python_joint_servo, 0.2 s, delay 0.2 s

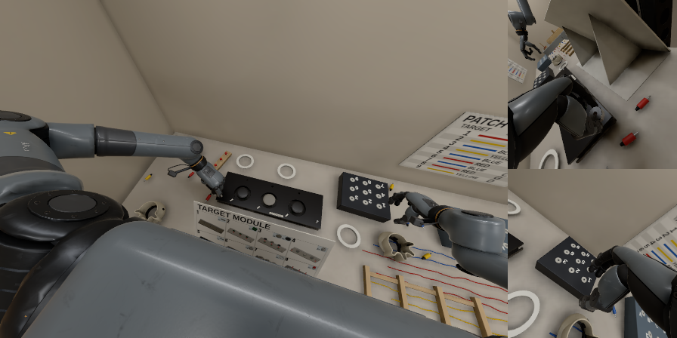R joints 36 103 -89 118 -2 -17 102, 451 -399 176, 0 1 -100, 100 2 0, 52, tips 17 12 124, 27 81 124, 6 81 125, -13 40 67. L joints 40 82 -77 112 117 -45 -90, 368 269 96, 0 0 -100, 24 97 0, 14, tips 17 -25 124, 25 -66 124, 6 -45 64, -14 -43 56. Torso joints 814. Base. Head 17 57. Camera 117 20 756, 52 16 -84, 29 -96 0
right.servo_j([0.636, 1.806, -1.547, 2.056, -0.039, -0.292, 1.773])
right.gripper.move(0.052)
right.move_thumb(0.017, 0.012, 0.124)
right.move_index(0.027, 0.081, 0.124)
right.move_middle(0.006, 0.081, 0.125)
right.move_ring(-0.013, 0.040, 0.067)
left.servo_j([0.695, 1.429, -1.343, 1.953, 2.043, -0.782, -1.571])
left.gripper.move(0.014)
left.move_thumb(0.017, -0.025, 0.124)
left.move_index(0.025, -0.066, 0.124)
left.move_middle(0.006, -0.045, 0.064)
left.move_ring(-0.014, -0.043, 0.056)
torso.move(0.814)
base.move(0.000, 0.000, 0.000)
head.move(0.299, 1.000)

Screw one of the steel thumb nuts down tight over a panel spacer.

right.servo_j([0.637, 1.809, -1.547, 2.059, -0.036, -0.292, 1.771])
right.move_thumb(0.017, 0.013, 0.124)
right.move_ring(-0.013, 0.040, 0.068)
left.servo_j([0.700, 1.368, -1.354, 1.932, 1.995, -0.759, -1.522])
left.gripper.move(0.000)
left.move_thumb(0.020, -0.043, 0.119)
left.move_index(0.023, -0.048, 0.118)
left.move_middle(0.006, -0.044, 0.064)
left.move_ring(-0.013, -0.042, 0.057)
